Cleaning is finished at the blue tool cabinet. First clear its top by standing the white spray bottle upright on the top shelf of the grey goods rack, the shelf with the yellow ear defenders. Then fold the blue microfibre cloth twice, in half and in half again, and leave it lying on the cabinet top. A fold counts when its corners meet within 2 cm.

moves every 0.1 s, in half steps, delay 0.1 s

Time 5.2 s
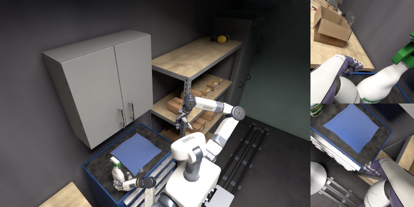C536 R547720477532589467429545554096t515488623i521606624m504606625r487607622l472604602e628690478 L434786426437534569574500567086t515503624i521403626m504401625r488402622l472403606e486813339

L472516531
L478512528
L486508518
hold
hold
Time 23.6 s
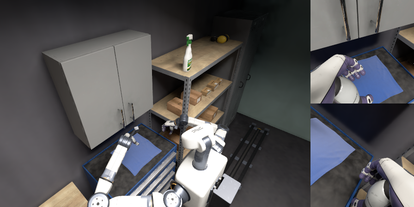C536 R519783532481598500417484553046t515516624i521578625m504577625r488578622l473580609e628762508 L460736460545583532564494424045t515483624i521423625m504423625r487422622l473420609e430718349

R433540531504508501500 L452598523490500512500e496532519
R429534532504508499500 L447596528490500512500e498526527
R427530531504508499500 L444594533491498514500e498530535
R425526529502506498500 L443590537491496514500e499526539
R423520530501506496500 L444588541491496514500
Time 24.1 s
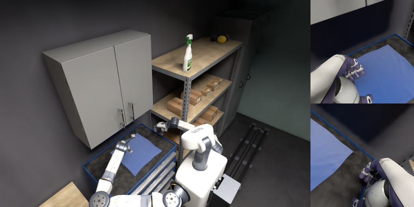C536 R499794541481598504420482558046t515516624i521578625m504577625r488578622l473580609e603777509 L444764467534591523565495424045t515484624i521423625m504423625r487422622l473420609e429727356

R422516528501508496500 L440586544489496517500
R420510528501508494500 L439580549490496519500
R418508527499506494500 L436578553490496519500
R418504527498506492500 L433574556490496519500
R420502526498508490500 L429566559490496519500e520520578
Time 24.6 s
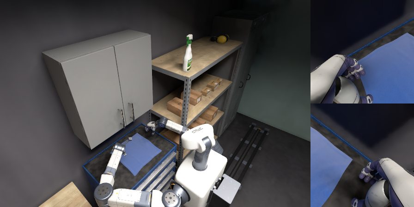C536 R478798548487599504423487562046t515516624i521578625m504577625r488578622l473580609e577777509 L427786480519597514568497426045t515484624i521423625m504423625r487422622l473420609e431734373

R419502524498508490500 L426554562488496521500e527514590
R421500522495508489500 L421540567486494520500e537512602
R428502518495508489500 L421528567487492517500e547512608
R440500516496508491500 L431512559489492515500
R457500510498506492500 L449502544492494510500
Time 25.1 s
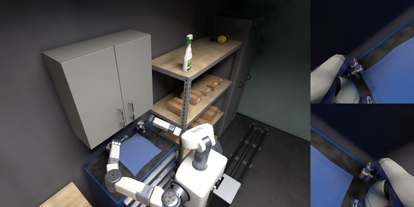C536 R459798553496600501426497567046t515516624i521578625m504577625r488578622l473580609e555768507 L408798494505600504571499429045t515484624i521423625m504423625r487422622l473420609e439737394

R479498505 L473496525
L492494508501498504500
R502500500500500500500
L500498502
L498500502500500500500
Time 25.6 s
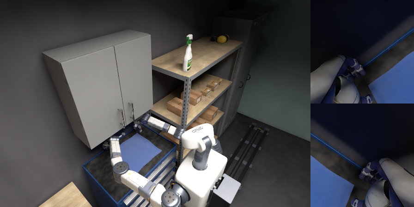C536 R454798555500600500428500569046t515516624i521578625m504577625r488578622l473580609e546763505 L401798499500600500572500431045t515484624i521423625m504423625r487422622l473420609e445738404

hold
hold
R491520498 L500520502500498500500
R481540496500498500500 L499540504
R481544496 L499546506500498500500
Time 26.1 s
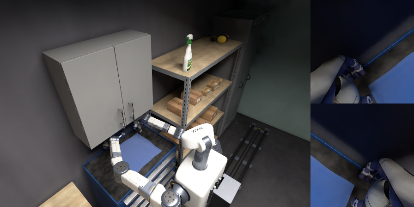C536 R453801554500600500427500569046t515516624i521578625m504577625r488578622l473580609e544763503 L402801500500600500573500431045t515484624i521423625m504423625r487422622l473420609e447741406

R487536499500498500500 L497538505
R494532499 L500532502
R500528498 L502526500
R500516498 L500514500
L500506500
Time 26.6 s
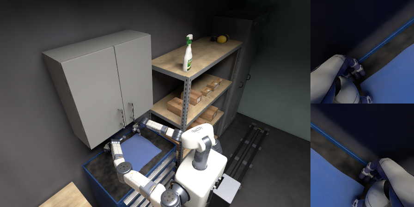C536 R450809554500600500427501568046t515516624i521578625m504577625r488578622l473580609e542764501 L401809501500600500573500432045t515484624i521423625m504423625r487422622l473420609e450745408

hold
hold
hold
R500504500t501505500i500496500m500496500r500495500l500494500 L500504500t500495500i500504500m500504500r500506500l500505500
hold
Rt501505500i500496500m500496500r500495500l500494500 L498506500i500504500m500504500r500506500l500505500
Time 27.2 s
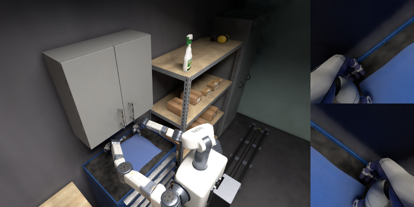C536 R450810554500600500427500568045t514517624i521577625m504576625r488577622l473578609e542764501 L401810501500600500573500432044t515483624i521424625m504424625r487423622l473422609e450745409

Rt500504500i500496500m500496500r500495500l500495500 Lt500496500i500504500m500504500r500506500l500505500
Rt500504500i500496500m500496500r500495500l500495500 Lt500496500i500504500m500504500r500506500l500505500
Rt500499500i500496500m500496500r500495500l500495500 Lt500496500i500504500m500504500r500506500l500505500
Ri500496500m500496500r500495500l500495500 Lt500495500i500504500m500504500r500506500l500505500
Ri500496500m500496500r500495500l500495500 Lt500495500i500504500m500504500r500506500l500505500
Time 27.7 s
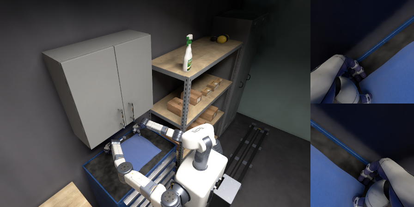C536 R450810554500600500427500568033t515521624i521570625m504569625r488568622l472569609e542764501 L401810501500600500573500432033t515479624i521431625m504431625r487433622l473430609e450745409

Ri500496500m500496500r500494500l500495500 Lt500495500i500504500m500504500r500506500l500505500
Ri500496500m500496500r500494500l500495500 Lt500494500i500504500m500504500r500506499l500505500
Ri500496500m500496500r500494500l500495500 Lt500494500i500504500m500504500r500506499l500505500
Ri500496500m500496500r500494500l500495500 Lt501494499i500504500m500504500r500506500l500505500
Ri500496500m500496500r500494500l500495500 Lt501493499i500504500m500504500r500505500l500505500
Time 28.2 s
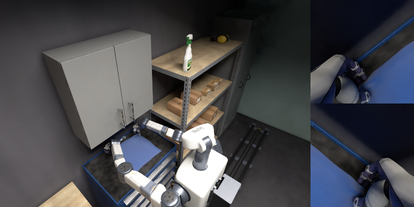C536 R450810554500600500427500568028t515521624i521563625m504563625r488559622l472561609e542764501 L401810501500600500573500432021t514474625i521437625m504437625r487443621l473439609e450745409

Ri500495500m500496500r500494500l500495500 Li500504500m500504500r500505500l500505500
Ri500495500m500496500r500494500l500495500 Li500504500m500504500r500506500l500505500
Ri500495500m500496500r500494500l501495500 Lt500496500i500504500m500504500l500505500
Ri500495500m500496500l501495500 Lt500496500i500505500m500505500l500505500
Ri500495500m500495500 Lt500496500i500505500m500505500l500505500
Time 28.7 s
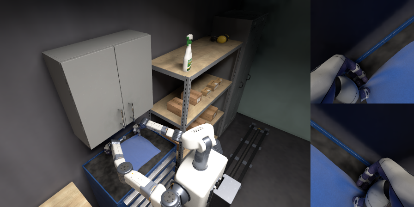C536 R450810554500600500427500568021t515521624i521556625m504557625r487549622l472553609e542764501 L401810501500600500573500432009t515468624i521443625m504444625r487452622l473447609e450745409

Ri500494500m500495500 Lt500495500i500505500m500505500
Ri500494499m500495500l500499500 Lt500494500i500506499m500505500
Ri500495499m500495500 L498506500t500498500i500507499m500506500
R498502502t500506500i500499500m500500499 L498504500t501490497i499506498m500503498
R500490500t501519496i499493497m500498498 L500494500t502476491i498513495m501507496
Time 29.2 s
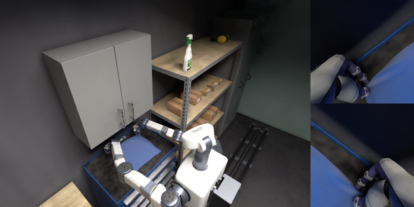C536 R450810554500600500427500568012t515521624i521548625m504549625r488547622l473549609e542764501 L401810501500600500573500432003t515467625i522449626m504450627r487453622l473452609e450745409

R502476498t503532491i498486494m501494497 L502480498t504463484i498518492m501510494
R508466492t504535486i498483491m501491496 L508466492t505460481i498519491m501511494
R517460486i497482491 L515460484e469468464
R522462481t503533486m500490496 L520460479i498521490m502512494e468466466
R520466481i497481490m500489495 L520466479
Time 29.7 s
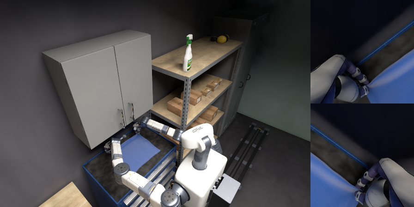C536 R452804552500600500427500568000t516532623i521547625m505548624r488547622l473549609e546765503 L403804499500600500573501432000t515464625i521449626m503450626r487453622l473452609e445741404

R512480489t503533485 L514480489
Rt503534485
hold
L498502500
hold
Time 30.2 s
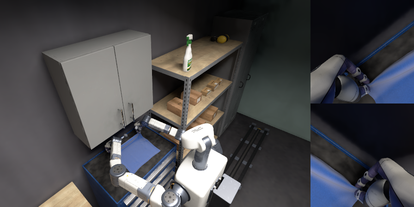C536 R455799550500600500427500568000t516534624i521549625m503546625r488547622l473549609e549767505 L406799497500600500573500432000t516464625i522449626m508449626r487453622l473452609e442737399

hold
hold
L500500502
hold
hold
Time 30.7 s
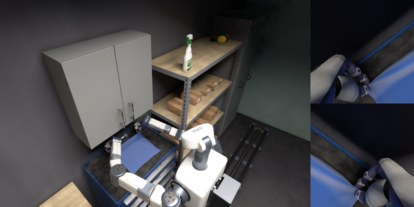C536 R455799550500600500427500568000t516534624i521549625m503546625r488547622l473549609e549766505 L406799497500600500573500432000t516464625i522449626m508449626r487453622l473452609e442737400

hold
hold
hold
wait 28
R519484483 L517484484
R537466465 L535468465
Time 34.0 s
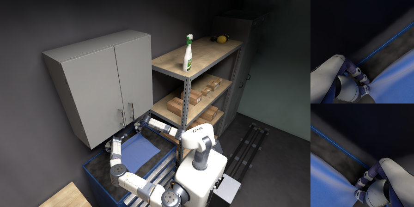C536 R455799549500600500427500568000t516534624i521549625m503546625r488547622l473549609e549766505 L406799497500600500573500432000t516464625i522449626m508449626r487453622l473452609e442737400

R554456447e557520518 L550454448
R562454437 L560454439
R569466433 L567464434e471468437
R571480433 L569478433e478476439
R567500434 L564498438e484488446
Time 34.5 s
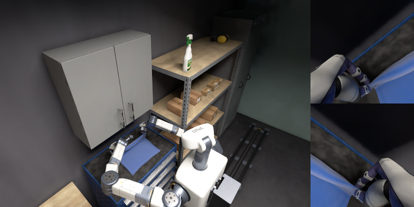C536 R470789535500600501427499568000t516534624i521549625m503546625r488547622l473549609e563772508 L421789482499600501573501432000t516464625i522449626m508449626r487453622l473452609e434730384

R562516439 L559516442e486502458
R554528447 L550530450e491506467
R547534455e527516494 L546534457e494512475
R542540460e547524489 L540540460
R539540463 L537542463
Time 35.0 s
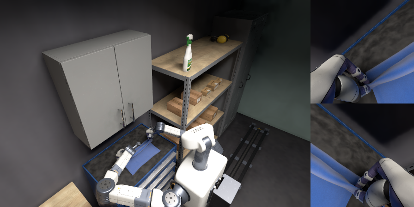C536 R486795519500600500427500568000t516534624i521549625m503546625r488547622l473549609e580781507 L436796467500600500573501432000t516464625i522449626m508449626r487453622l473452609e431731371

R535540465 L534538468
R530536471 L529534473
R518522482 L516522482
hold
hold
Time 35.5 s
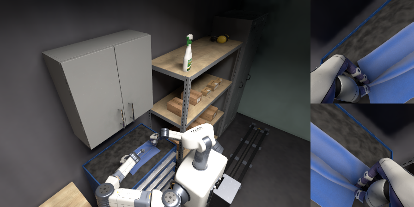C536 R492802513500600500427500568000t516534624i521549625m503546625r488547622l473549609e587785504 L442803461500600500573500432000t516464625i522449626m508449626r487453622l473452609e430735368

hold
R500500500
hold
hold
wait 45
R510506490 L510506490
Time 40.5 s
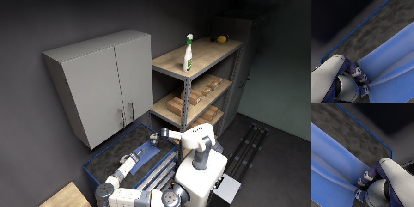C536 R492802513500600500427500568000t516534624i521549625m503546625r488547622l473549609e587784504 L442803462500600500573500432000t516464625i522449626m508449626r487453622l473452609e430735368

R518512480 L519512477
R517518478 L521518475
R511518483 L514518482
R505514493 L506514492
hold
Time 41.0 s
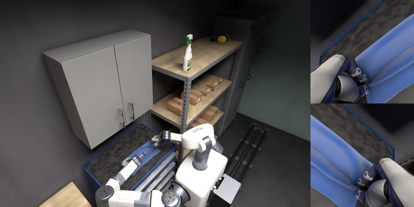C536 R495806509500600500427500568000t516534624i521549625m503546625r488547622l473549609e591786502 L446806457500600500573500432000t516464625i522449626m508449626r487453622l473452609e430737366

hold
hold
hold
hold
hold
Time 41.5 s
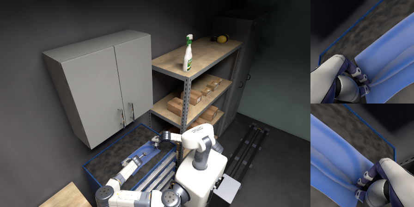C536 R495806509500600500427500568000t516534624i521549625m503546625r488547622l473549609e591786502 L446806457500600500573500432000t516464625i522449626m508449626r487453622l473452609e430737366

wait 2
Rt503530486i497481491m502493496r500501500l499501500 Lt503465483i497519491m497511494r500499500l499498500
R502500500t501515494i499499498m501505499r498512501l498509502 Lt501483492i498500499m496500497r499488502l497491502
Rt499492500i500518501m501524502r499522501l498523502 L500500498t499508499i499483500m497481500r499478501l498475501
Rt499480501i500526500m501531501r500525500l501529500 Lt499522500i500474499m499476500r499475500l500473500
Rt499475502i499523500m501522500 Lt499527501i500473499m499479500r501484499
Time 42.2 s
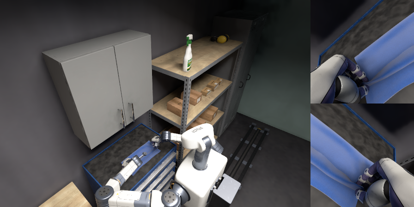C536 R495806509500600500427500568013t516533623i521560626m503561626r486564623l470566612e591786502 L446806457500600500573500432012t515465623i521439626m505438626r486436623l470434611e430737366

Rt499486501i499515499m501513499r501509499 Lt500516500i500486499m499487499r502491499l501491499
Ri500506500m501505500r501507499l501504499 Lt500505500i500497500m499495500r501494499l501495499
Ri500502500 Lm500498500
Lt500499500r500497500
hold
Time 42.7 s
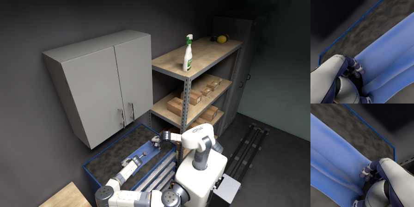C536 R495806509500600500427500568051t515514625i521580626m504580625r488580622l473582609e591786502 L446806457500600500573500432051t515487625i521420626m504421626r487421621l472419609e430737366

R502500498 L502500500
R507500494 L507502494
R510502490 L512502491
R512502489 L512500489
R515502486 L515500486e499496496
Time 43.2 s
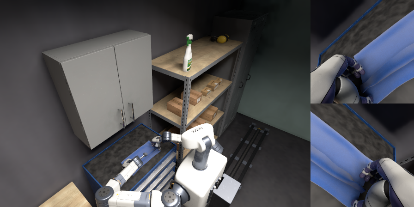C536 R497806508500600500427500568051t515514625i521580626m504580626r488580622l473582609e592787502 L447807456500600500573500432050t515486624i521420626m504421626r487420622l472418609e430738365

R522500479 L522500479e498494492
R530500471 L530500471
R541498462 L539498463
R541484464 L541486462
R527458475 L529458475
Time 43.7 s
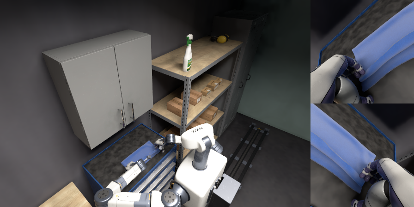C536 R505806500500600500427500568051t515514625i521580626m504580626r488580622l473582609e598788501 L455806448500600500573500432050t515486624i521420626m504421626r487420622l472418609e430738363

R513438487 L514438489e496462493
R503436495 L503436497
R500448500 L500448500
R500472500 L500474500
hold
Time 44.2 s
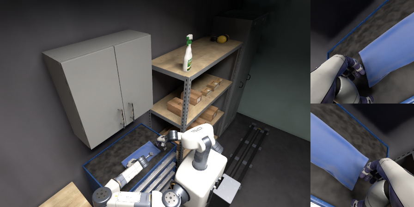C536 R507792498500600500427500568051t515514625i521580626m504580626r488580622l473582609e594785504 L458792446500600500573500432050t515486624i521420626m504421626r487420622l472418609e429730360

R500500500
L500500500
hold
hold
R506502517494498501500e524488505 L512502524498516498500
R512506536488498503500 L524502550497532497500
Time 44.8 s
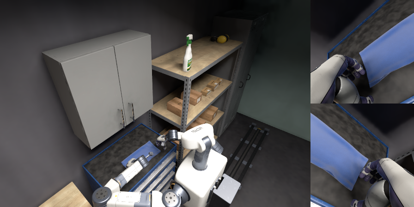C536 R507792498500600500427500568051t515514625i521580626m504580626r488580622l473582609e594785504 L458792446500600500573500432050t515486624i521420626m504421626r487420622l472418609e429730360

R524512554485498505500 L533502573495548497500
R534514562481496506500 L539504583495556495500
R545510562479496509500 L542504587495560495500e510494561
R550506558482498512500 L544504586497562497500e515494568
R552504550484500512500 L545504582499562496500e517498568
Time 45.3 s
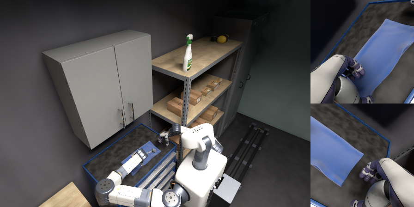C536 R514794510496599485424507565051t515514625i521580626m504580626r488580622l473582609e611779505 L466793464503600495538494408050t515486624i521420626m504421626r487420622l472418609e431729373

R552504540488500511500 L549506581499562496500e522502569
R543502529492500508500 L551508583502562498500e526508572
R533502521495500505500 L553510582503562497500e530516571
R517502513 L553514580506562499500e537528574
L553516580508560498500e543540572
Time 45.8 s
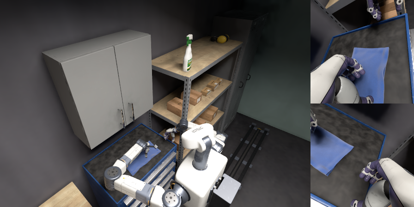C536 R526795520488596476423507564051t515514625i521580626m504580626r488580622l473582609e628772501 L479795485501600493483493402050t515486624i521420626m504421626r487420622l472418609e438730392

L554516578508560498500
R500500498 L553516572508558500500
L544512558508548500500
L532510542506536499500
L515506523504520499500
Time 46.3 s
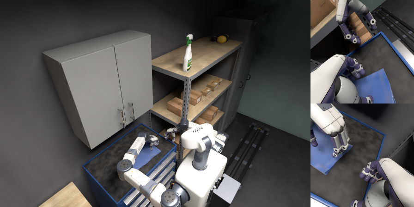C536 R526795520488596475423507564051t515514625i521580626m504580626r488580622l473582609e629772501 L494799506500600499434499425050t515486624i521420626m504421626r487420622l472418609e454743413

hold
hold
hold
hold
L505518505
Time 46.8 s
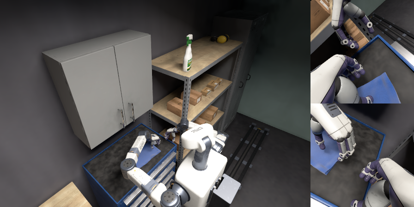C536 R526795520488596475423507564051t515514625i521580626m504580626r488580622l473582609e629772501 L495799508500600500430500429050t515486624i521420626m504421626r487420622l472418609e455744414

L508538510
L508542508
L503534505e510512506
R500500500 L502528502
L502526500
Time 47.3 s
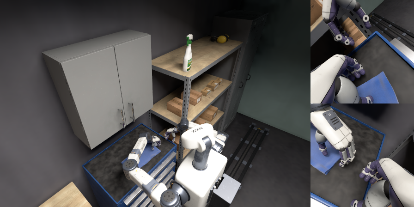C536 R526795520488596475423507564051t515514625i521580626m504580626r488580622l473582609e629772501 L496808510500600500430500429050t515486624i521420626m504421626r487420622l472418609e458748416

L500518500
hold
hold
Lt501499500
hold
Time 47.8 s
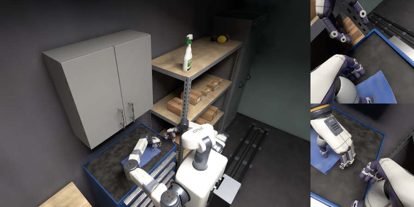C536 R527795520488596476423507564051t515514625i521580626m504580626r488580621l473582609e629772501 L496810510500600500430500429051t514486624i521420626m504421626r487420622l472418609e458749416

Lt501495500i500505500m500505500r500505500l500505500
hold
Li500506500m500505500r500505500l500504500
Lt500495500i500506500m500505500r500505500l500505500
L500508500i500506500m500505500r500505500
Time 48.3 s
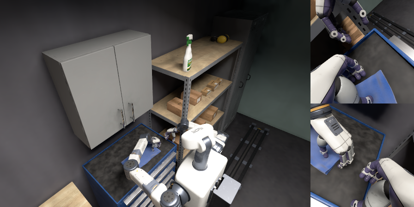C536 R526795520488596476423507564051t515514625i521580626m504580626r488580622l473582609e629772501 L496810509500600500430499429044t515485624i521427626m504426626r488426622l473423609e458749416

Lt501500500i500506500m500505500r500505500l500505500
Lt501500500i500506500m500505500r500505500l500505500
Li500506500m500505500r500505500l500505500
Li500506500m500505500r500506500l500505500
Li500506500m500506500r500506500l500505500
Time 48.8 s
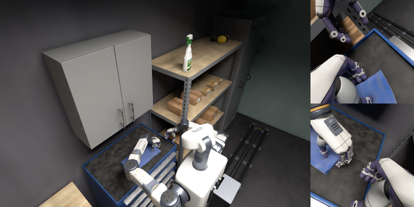C536 R527795520488596475423507564051t515514625i521580626m504580626r488580622l473582609e629772501 L496810509500600500430499429035t514486624i521436626m504435626r488434622l473432609e458749416

Li500507500m500506500r500506500l500505500
Li500507500m500506500r500506500l500505500
Li500507499m500506499r500506500l500505500
Li500507499m500506499r500506500l500505500
Li500506499m500505500r500506500l500506500
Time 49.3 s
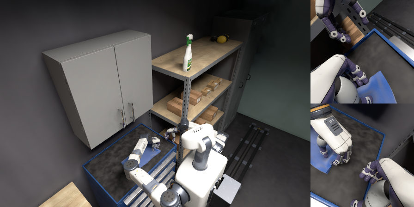C536 R527795520488596475423507564051t515514625i521580626m504580626r488580622l473582609e629772501 L496810509500600500430500429024t514486624i521448625m504445625r487445622l473441609e458749416

Li500505499m500504500r500506500l500506500
Li500504499m500505500r500506499l500506500
Lm500505500l500506500
Lt501495500i500499500m500502500
Lt502480498i499505498m500502498r500501500
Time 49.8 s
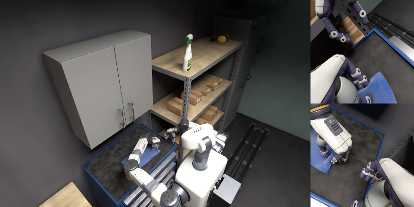C536 R527795520488596475423507564051t515514625i521580626m504580626r488580622l473582609e629772501 L496810509500600500430500429018t514485624i521453624m504452625r487452621l472450610e458749416

Lt503466492i498512494m500505496
Lt504460487i498517491m501508495
Lt504466487m501509496
Lt504466487m500510496
L500498500i497516491
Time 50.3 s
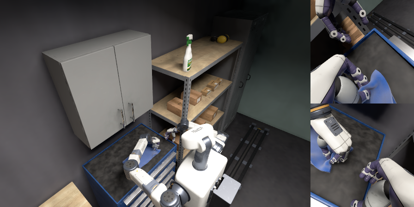C536 R526795520488596475423507564051t515514625i521580626m504580626r488580622l473582609e629772501 L496810509500600500430500429003t515472623i521455624m506454624r487453621l472451609e458749416

L498482498
L493466495t504466486
L487454489
L484450483t504466486
L484450483
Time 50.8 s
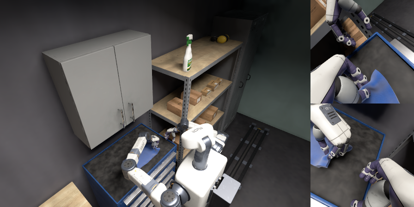C536 R526795520488596475423507564051t515514625i521580626m504580626r488580622l473582609e629772501 L494802508500600500430500429002t515471623i521454624m505454625r487453621l472451609e456746415

L489462486e483474487
L494482493
hold
hold
hold
